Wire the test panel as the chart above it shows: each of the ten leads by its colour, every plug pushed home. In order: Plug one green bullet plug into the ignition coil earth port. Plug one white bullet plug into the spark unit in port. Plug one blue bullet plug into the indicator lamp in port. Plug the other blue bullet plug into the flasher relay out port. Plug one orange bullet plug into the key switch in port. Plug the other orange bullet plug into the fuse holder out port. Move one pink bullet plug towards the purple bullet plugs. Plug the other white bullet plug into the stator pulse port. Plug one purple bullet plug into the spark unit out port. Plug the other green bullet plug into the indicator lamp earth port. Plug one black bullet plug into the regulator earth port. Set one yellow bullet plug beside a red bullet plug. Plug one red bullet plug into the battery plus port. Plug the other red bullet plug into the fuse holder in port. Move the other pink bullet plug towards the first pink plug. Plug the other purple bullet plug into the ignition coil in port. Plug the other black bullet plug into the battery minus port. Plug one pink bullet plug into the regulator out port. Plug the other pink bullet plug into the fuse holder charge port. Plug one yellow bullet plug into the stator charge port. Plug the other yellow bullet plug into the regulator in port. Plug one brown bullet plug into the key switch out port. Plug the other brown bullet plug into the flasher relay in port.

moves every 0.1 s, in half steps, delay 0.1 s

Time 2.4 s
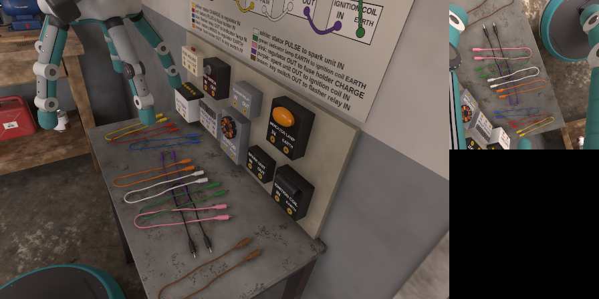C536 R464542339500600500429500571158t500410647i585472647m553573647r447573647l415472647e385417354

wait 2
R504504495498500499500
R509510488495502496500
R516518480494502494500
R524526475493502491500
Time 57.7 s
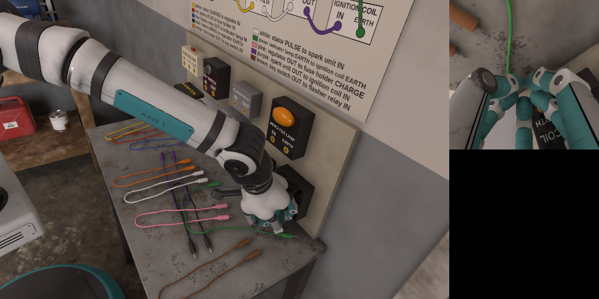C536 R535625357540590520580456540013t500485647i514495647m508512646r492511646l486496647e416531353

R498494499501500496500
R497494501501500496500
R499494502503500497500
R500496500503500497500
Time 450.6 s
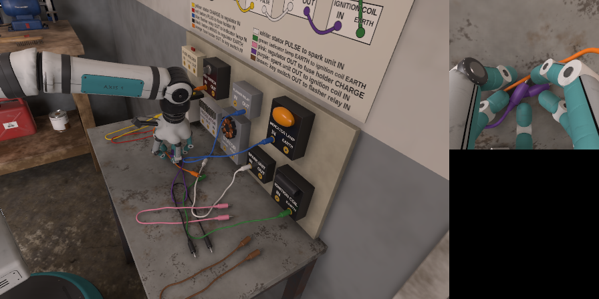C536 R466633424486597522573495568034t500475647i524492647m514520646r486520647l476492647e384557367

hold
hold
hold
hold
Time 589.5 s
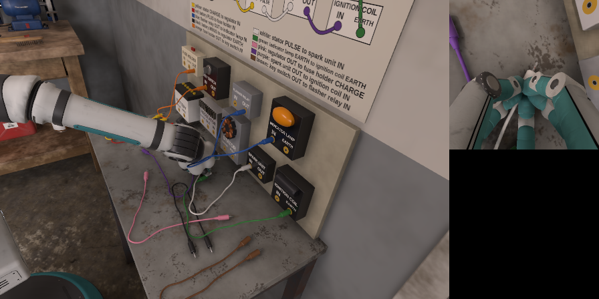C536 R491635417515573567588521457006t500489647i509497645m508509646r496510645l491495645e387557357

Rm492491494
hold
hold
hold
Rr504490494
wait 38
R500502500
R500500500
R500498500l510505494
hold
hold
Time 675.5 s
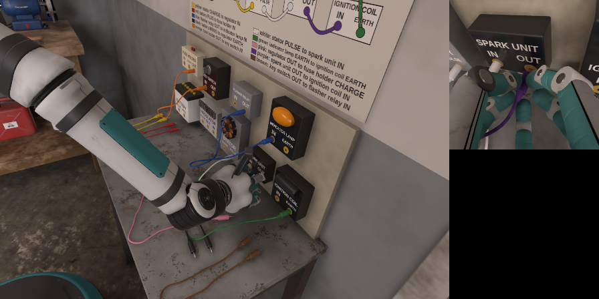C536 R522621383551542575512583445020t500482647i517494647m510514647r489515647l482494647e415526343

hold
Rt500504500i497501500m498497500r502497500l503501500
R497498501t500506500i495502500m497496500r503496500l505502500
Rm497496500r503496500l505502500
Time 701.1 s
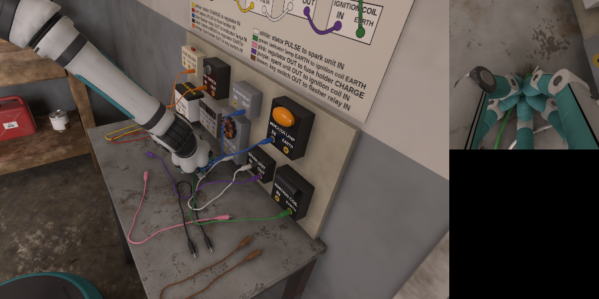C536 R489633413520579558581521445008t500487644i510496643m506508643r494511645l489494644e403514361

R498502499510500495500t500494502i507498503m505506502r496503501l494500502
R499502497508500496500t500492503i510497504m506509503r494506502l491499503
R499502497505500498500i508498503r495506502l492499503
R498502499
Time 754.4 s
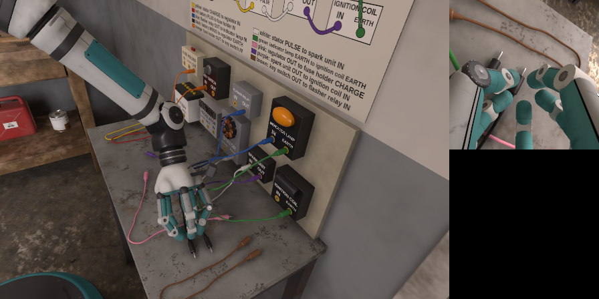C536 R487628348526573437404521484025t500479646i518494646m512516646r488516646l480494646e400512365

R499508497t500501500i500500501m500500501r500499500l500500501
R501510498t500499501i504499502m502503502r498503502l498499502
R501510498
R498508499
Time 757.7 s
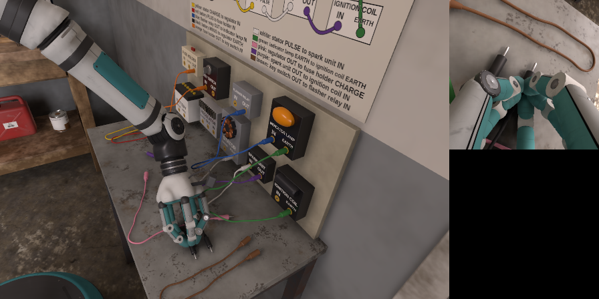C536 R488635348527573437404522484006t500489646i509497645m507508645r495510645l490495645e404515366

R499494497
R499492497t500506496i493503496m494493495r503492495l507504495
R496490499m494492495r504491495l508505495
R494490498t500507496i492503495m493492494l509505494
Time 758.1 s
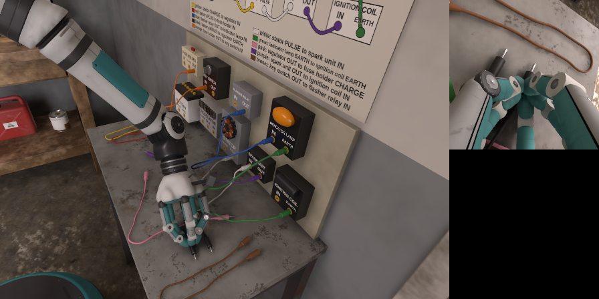C536 R488634347527573437404522484006t500489646i509497645m507509645r495510645l490495645e403515366

R494488498m493491494r504491494
R494486498
R494488498
R494492498
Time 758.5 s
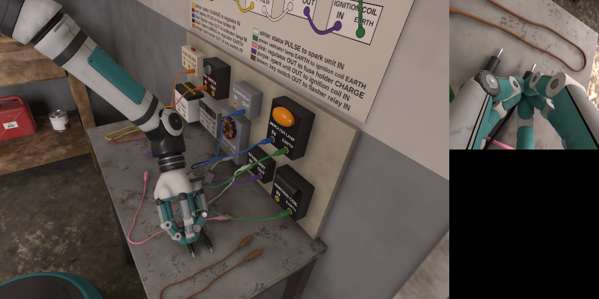C536 R487631347527573437404522484006t500489646i509497645m507508646r495510645l490495645e401514366

R496494499
hold
R498498499
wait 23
R489488500498498499500
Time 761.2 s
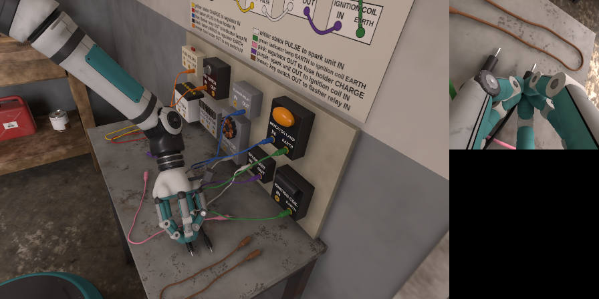C536 R486631347527573437404522484006t500489646i509497645m507508646r495510645l490495645e401513365

R480478503498494499500
R471464504498488499500
R466456505496486499500
R466458511501484498500
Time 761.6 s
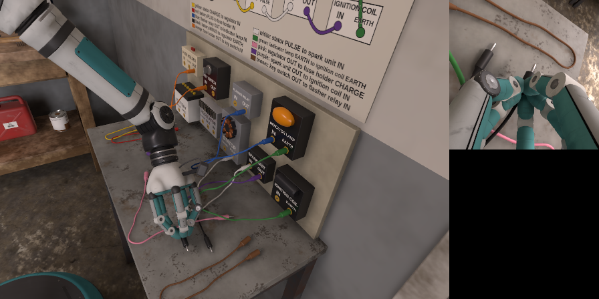C536 R483626348530572437405522479006t500489646i509497645m507508646r495510645l490495645e395509365

R470464519507480498500
R474470525512476496500
R475472529515476495500
R478472530517476495500
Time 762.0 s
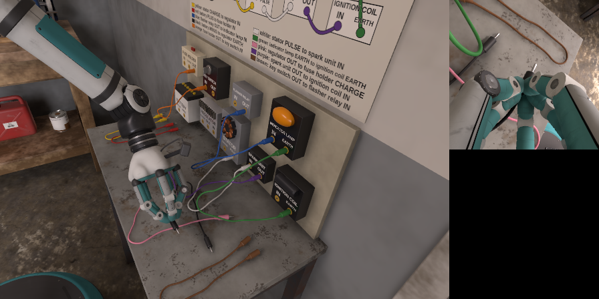C536 R477619352541573446409525466006t500489646i509497645m507508646r495510645l490495645e382501361

R480472531517474495500
R478474532517474495500
R476474532517476495500
R478474532515476493500
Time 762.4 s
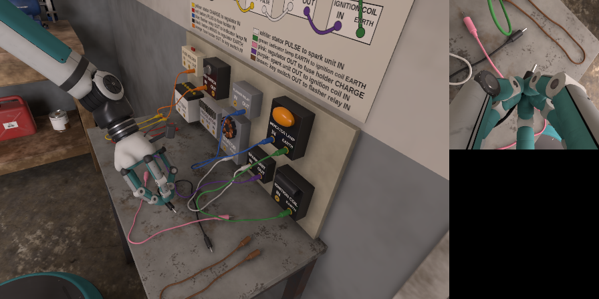C536 R472613360553577464419533453006t500489646i509497645m507508646r495510645l490495645e369496357

R478474532515474493500
R478474532515474493500
R478474530515476493500
R476476532515476493500
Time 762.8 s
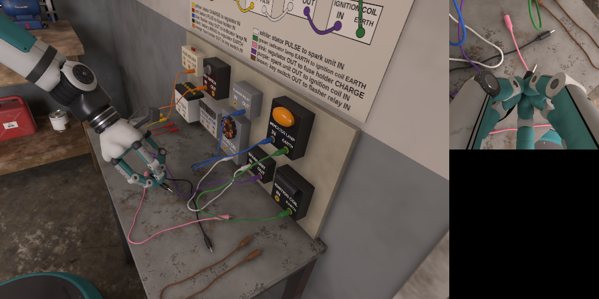C536 R468607368562577484431544443006t500489646i509497645m507508646r495510645l490495645e356494352

R475476534514474490500
R480480537513474492500
R488488540515474495500
R494496545514472497500
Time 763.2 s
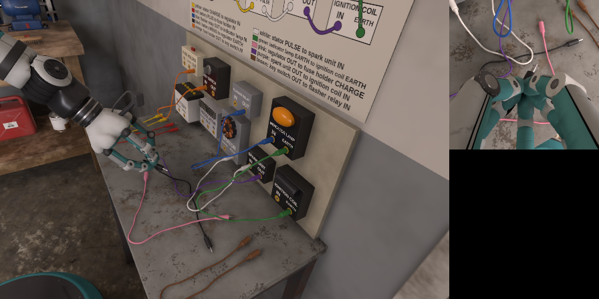C536 R463602377568573504446554436006t500489646i509497645m507508646r495510645l490495645e345493348

R498504548511472498500
R499508551511472498500
R500508553513472498500
R503508552513472498500
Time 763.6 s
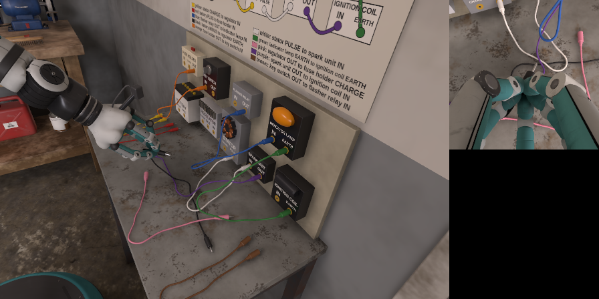C536 R462602388567570524461561431006t500489646i509497645m507508646r495510645l490495645e346493349

R501508551513472498500
R501506551513472498500
R501506551513472498500
R501510549515472499500
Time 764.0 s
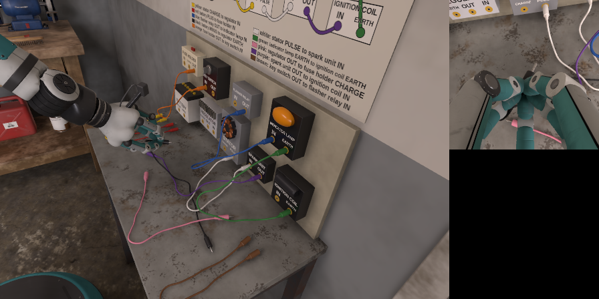C536 R462604400560566545477568431006t500489646i509497645m507508646r495510645l490495645e353493351

R504514548515472501500
R510518550516474502500
R516522550516474502500
R517524548517474500500
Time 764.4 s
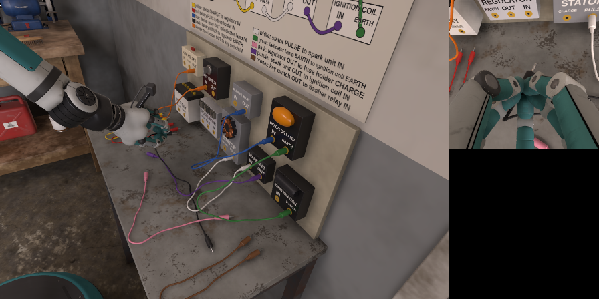C536 R463607412549560563490576435006t500489646i509497645m507508646r495510645l490495645e365495354

R515526548519476500500
R511526546519476500500
R511526546520476499500
R511526546520480499500
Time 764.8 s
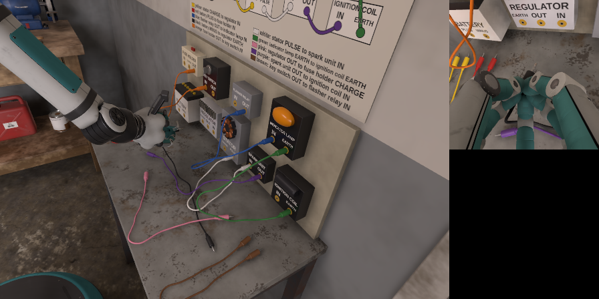C536 R466612424535551578501583445006t500489646i509497645m507508646r495510645l490495645e382501358

R511526546520486499500
R512524549516496502500
R513522552513506505500
R510522555512512507500
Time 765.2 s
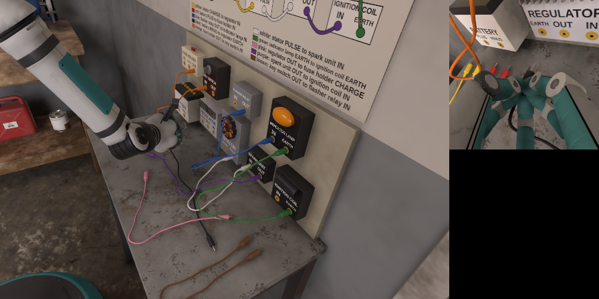C536 R469618435527540588506590457006t500489646i509497645m507508646r495510645l490495645e396509364

R511522553512514507500
R518518545509512505500
R525510537506508502500
R523504523504504501500
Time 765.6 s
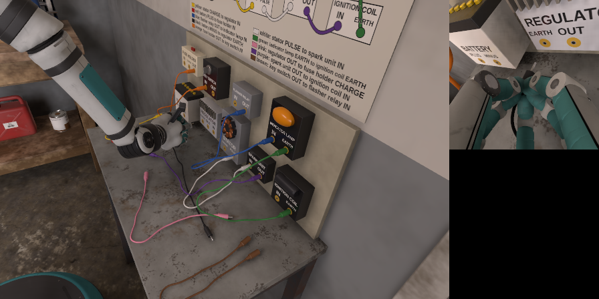C536 R472623447533534588499593464006t500489646i509497645m507508646r495510645l490495645e402515371

R517498511
R510496502
hold
hold
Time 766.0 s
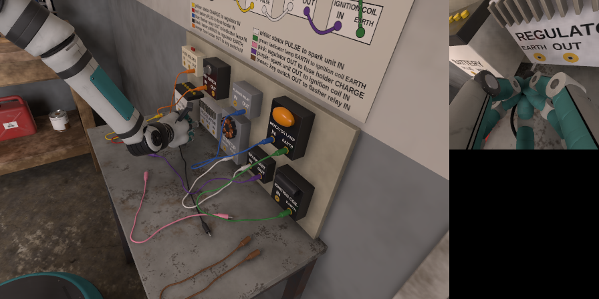C536 R477624450534533588497594466006t500489646i509497645m507508646r495510645l490495645e404518373

R498498499
hold
hold
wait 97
R503496499499498504500
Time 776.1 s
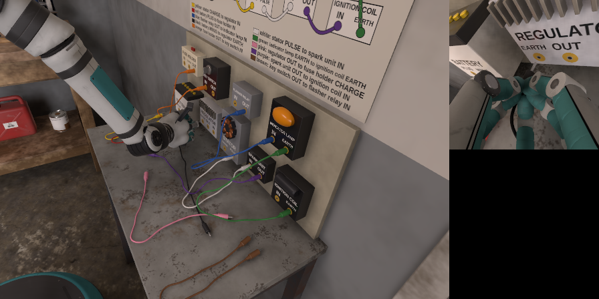C536 R477624450534533588497594466006t500489646i509497645m507508646r495510645l490495645e404518373

R504494499498496506500
R506494500496494505500
R507496498495494507500
R507494498495494507500
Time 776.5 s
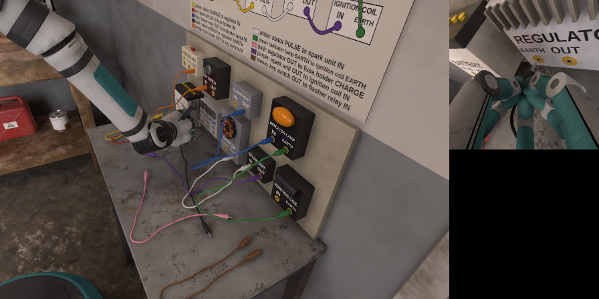C536 R478623450530536588495593463006t500489646i509497645m507508646r495510645l490495645e404518372

R504494499495494507500
hold
hold
hold
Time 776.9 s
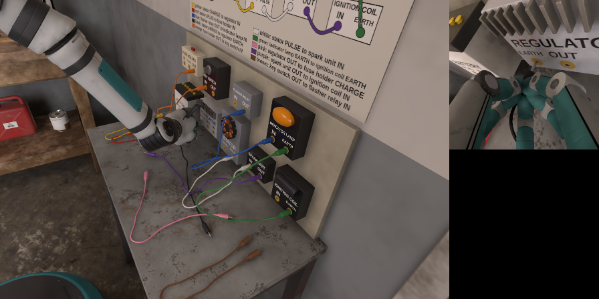C536 R479623450526540588492592461006t500489646i509497645m507508646r495510645l490495645e404518372

R499498497
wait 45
R501498498
R502498501
hold
R500498500
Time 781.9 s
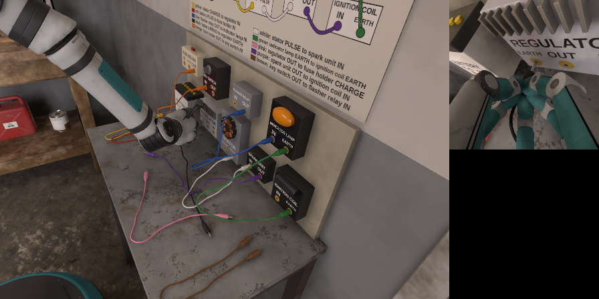C536 R479623450526540588492592461006t500489646i509497645m507508646r495510645l490495645e404518372

hold
R502498501
hold
hold
hold
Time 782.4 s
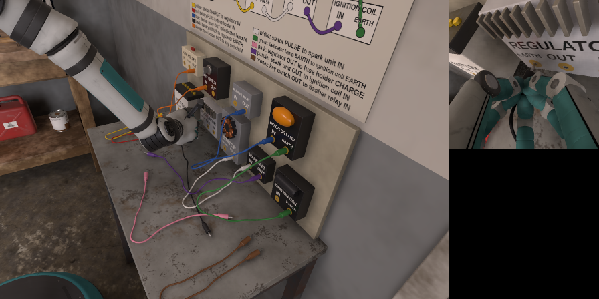C536 R479623451526540588492592461006t500489646i509497645m507508646r495510645l490495645e405518372

hold
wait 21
R502498501
R504498501
R504496501
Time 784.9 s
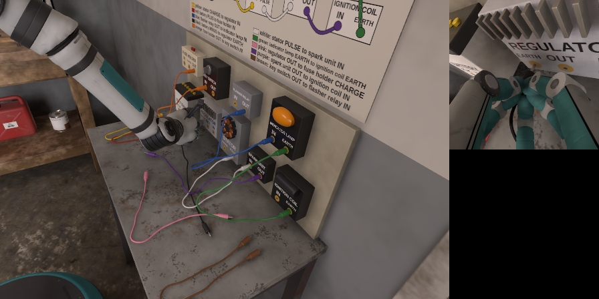C536 R480623451526540588492592461006t500489646i509497645m507508646r495510645l490495645e405518372

R504496499
R504498501
R506498502
hold
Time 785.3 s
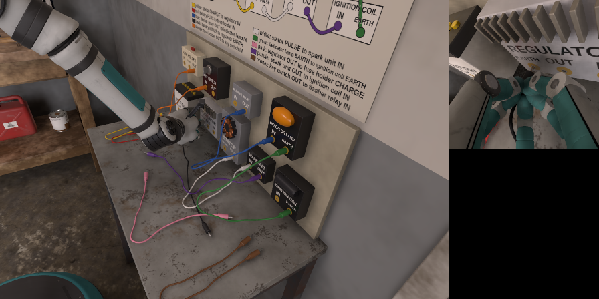C536 R481623451526540588492592461006t500489646i509497645m506508646r495510645l490495645e405518372

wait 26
R498498499
R496498499
R495500496t500504498i496502497m496495496r503494497l505503497
R495500496t500498500i502500500m500501499r498500500l499501500
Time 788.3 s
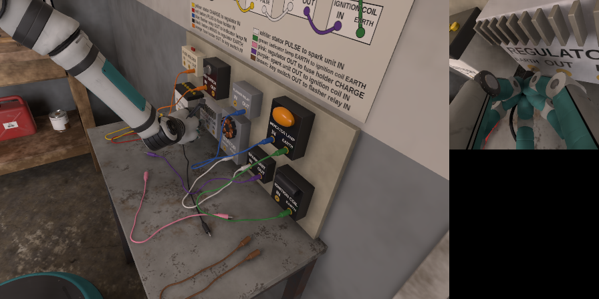C536 R481622451526540588492592461006t500489646i509497645m506508646r495510645l490495645e405518372

R496498499503504497500t500494501i507498502m503505501r495504502l494499502
R496498499505510493500i507498502m503505501
R496500499505512491500r496503501l495499501
R498500499505512491500r496502500
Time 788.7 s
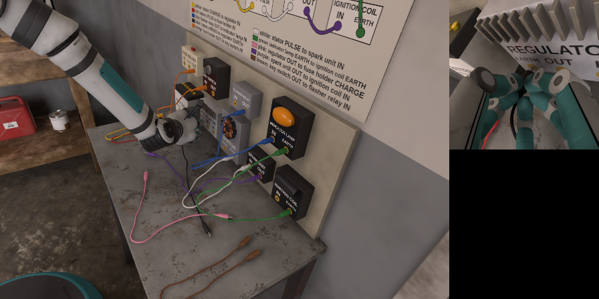C536 R480623451530537588493593463015t500484646i514495646m509512646r492513646l486495646e404518372

R498500499505512491500r497502501
R498500499505512493500
R498500499505512493500r498501501
R498500499505510491500
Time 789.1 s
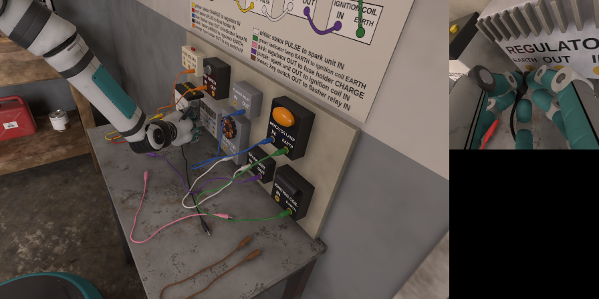C536 R481623451540532586496594467019t500483647i517494647m510514647r489515647l483494647e404518374

R498500499r499500500
R498500499501502498500
hold
Rr501500500
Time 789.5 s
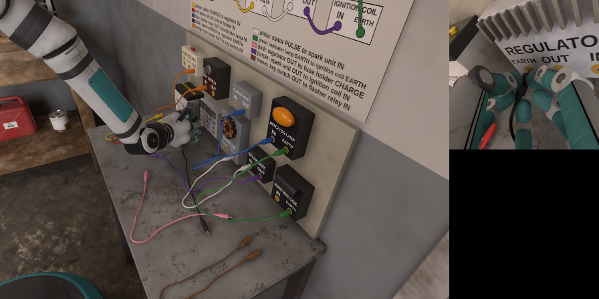C536 R481623451545529585498595469020t500483647i517494647m510514647r488515647l483494647e404519375

Rt500502500i498501500m499498500r502499500l502501500
R499498497t500505500i495502500m497496500r504496500l505502500
Rt500505500i495502500m497496500r503495500
Rt500505500i494502500m497495500r501499500l501500500
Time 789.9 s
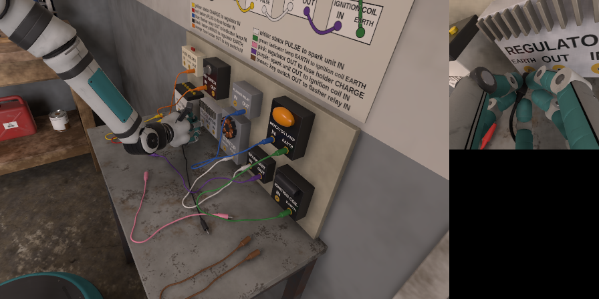C536 R480623451545529585498595469016t500485647i515495647m509513647r490514647l485495647e404518375

Rt500505500i494502500m497495500r500499499
Rt500505499i494502499m496495499
Rt500506499i492503501m495493501
Rt500506499i491503500m495493500r500499499
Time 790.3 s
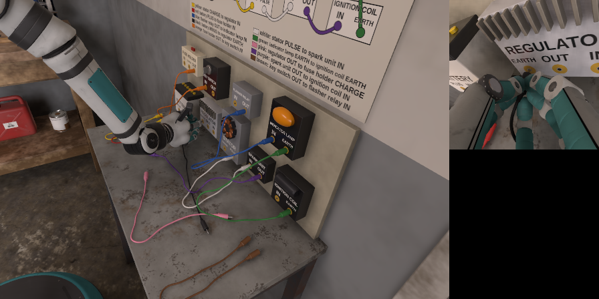C536 R480623451545529585498595469009t500490647i511497648m506509648r491514647l485494647e404518375

Rt500507499i490503498m495491498
Rt500508499i489503496m498495498l500501499
Rt500509499i492502497m498493498r502498499l503502499
Rt500508495i485503493m494488494r505493496l509504496
